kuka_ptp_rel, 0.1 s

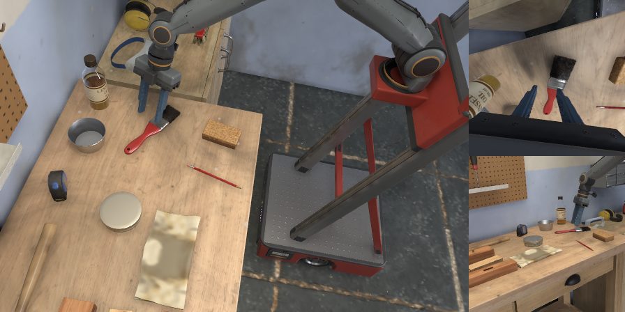R joints -12 52 72 20 47 -69, 774 227 928, 12 28 -95, -93 37 -1, 51. Torso joints 685. Camera 527 995 1891, -2 -57 -82, -98 -14 13

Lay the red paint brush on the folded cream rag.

; hold
